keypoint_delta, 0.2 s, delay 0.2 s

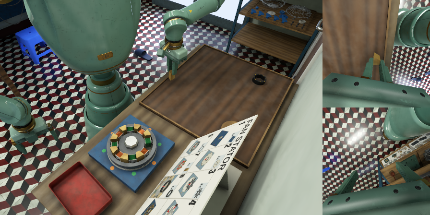R -473 753 460, 0 100 0, 85 0 53, 108. L 53 587 722, 0 100 0, -67 0 75, 18. Base. Camera 1491, 1 75 66, 100 -1 0

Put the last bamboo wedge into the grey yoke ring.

R500538504501501501501500501 L487469417502501491496501509 B500500500
